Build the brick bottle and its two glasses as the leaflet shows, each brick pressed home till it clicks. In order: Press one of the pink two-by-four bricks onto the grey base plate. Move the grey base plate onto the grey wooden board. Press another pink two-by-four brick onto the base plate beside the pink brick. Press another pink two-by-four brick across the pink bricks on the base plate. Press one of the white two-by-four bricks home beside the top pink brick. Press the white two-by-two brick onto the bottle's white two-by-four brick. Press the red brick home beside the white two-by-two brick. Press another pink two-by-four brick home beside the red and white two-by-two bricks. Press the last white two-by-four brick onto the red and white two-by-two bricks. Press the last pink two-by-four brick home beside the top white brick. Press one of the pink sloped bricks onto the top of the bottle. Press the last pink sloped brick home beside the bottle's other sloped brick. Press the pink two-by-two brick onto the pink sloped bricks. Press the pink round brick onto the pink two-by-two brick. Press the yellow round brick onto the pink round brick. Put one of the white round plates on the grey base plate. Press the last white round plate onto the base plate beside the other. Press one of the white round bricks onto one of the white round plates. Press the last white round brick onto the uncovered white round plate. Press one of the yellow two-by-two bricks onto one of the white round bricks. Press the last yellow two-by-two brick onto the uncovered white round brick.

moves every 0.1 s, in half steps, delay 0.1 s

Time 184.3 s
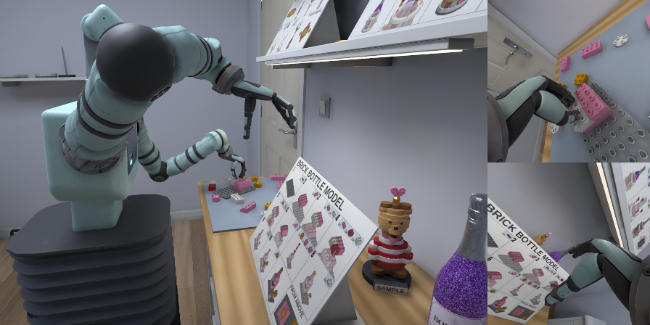C517 R510532413521595476597476492081t513490603i518589604m503589605e464499353 L491611565501600500423500437017t512474604i518445605m504445605e407603561

L501488504i500495501m500494502
L498486501t502507501
L496490499
Lt499501500i500501500m499500500
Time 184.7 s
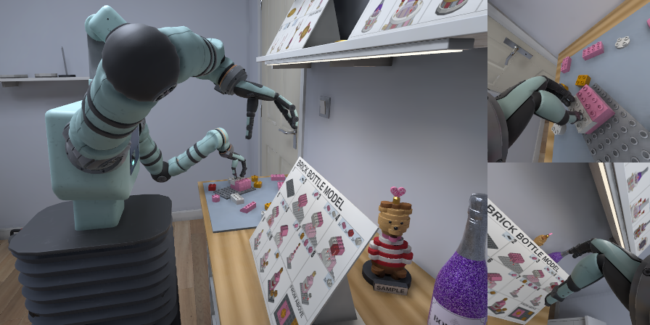C517 R511532414521595476597476492081t513490603i518589604m503589605e464499353 L491610565500600499423500437028t514481606i518441606m504440607e408603560

Lt499496499i500503499m500504499
Li500504499
L504488492t499502499i500497500m500498499
L510468481t499509499i500490500m500491499
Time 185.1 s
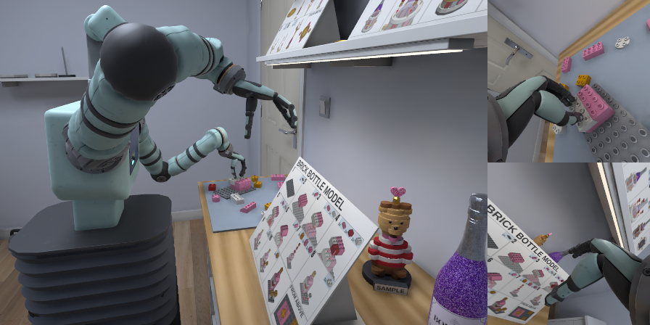C517 R510532414521595476597476492081t513490603i518589604m503589605e464499353 L491610565500600499423500436023t514479605i518443605m503443606e408603560

L516464469500508500500t499512500i500487500m500488500
L520476456500522500500m500491500
L525486451500532500500t500505500
L527492450500534500500e520488510
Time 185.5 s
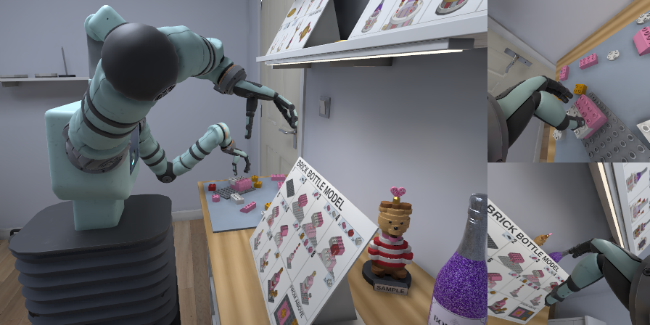C517 R511532414521595476597476492081t513490603i518589604m503589605e464499353 L495604557500600500416500445046t512490605i518431606m503431606e416602558

L527494452500534500500
L527496452500534500500
L527494450497534499500
L525496451497532499500
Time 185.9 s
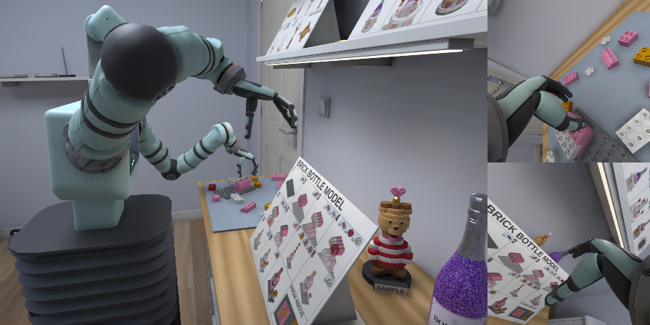C517 R510532414521595476597476492081t513490603i518589604m503589605e464499353 L502603546499600500405500469048t513491605i518430605m503431606e421599559

L525496451499532498500
L524496449500534500500
L527496450500534500500
L527496452499534498500
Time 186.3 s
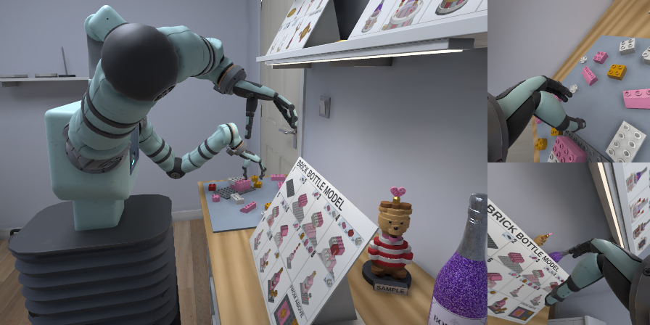C517 R510532414521595476597476492081t513490603i518589604m503589605e464499353 L508603535499600500400499493048t513491605i518430605m503431606e427597558

L527496452497534499500
L529496451498534501500
L529496449500534500500
L525496451499532498500
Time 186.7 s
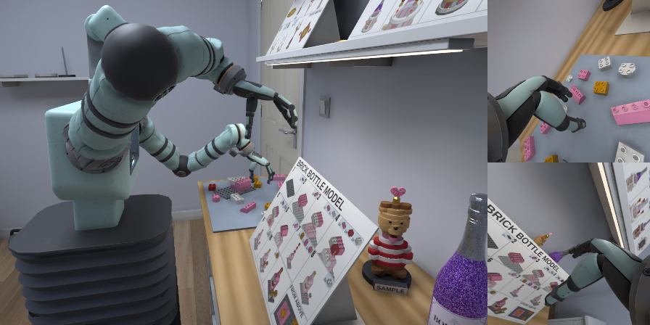C517 R511532414521595476597476492081t513490603i518589604m503589605e464499353 L514603524499600500402499520048t513491605i518430605m503431606e435595555

L523496451499532498500
L525500451499534498500
L527502452499534498500e532490471
L527500452497532499500
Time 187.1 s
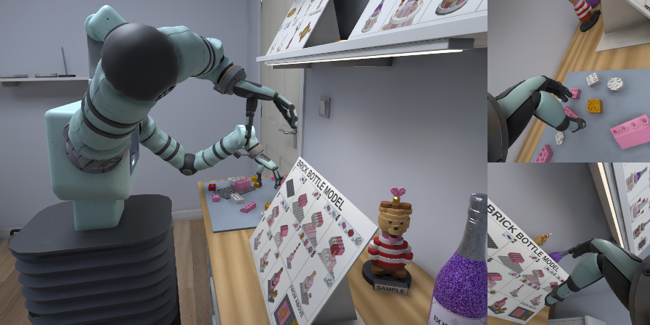C517 R510532414521595476597476492081t513490603i518589604m503589605e464499353 L520603513500600500410500544048t513491605i518430605m503431606e442592551

L525500453498532501500
L524502453500534500500
L527508450499528498500
L532520446499520498500
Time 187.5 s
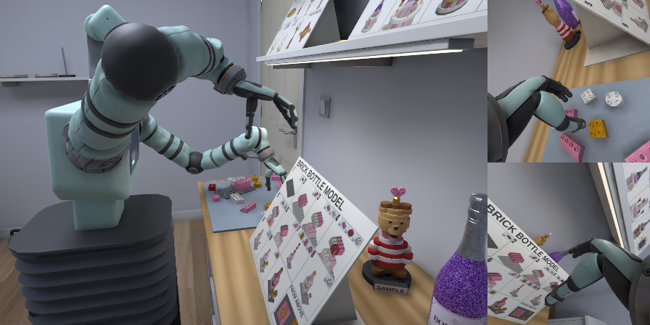C517 R511532414521595476597476492081t513490603i518589604m503589605e464499353 L527604503499600500424499565048t513491605i518430605m503431606e450588544

L524530455499512498500
L511536477
L500528494
L496512501
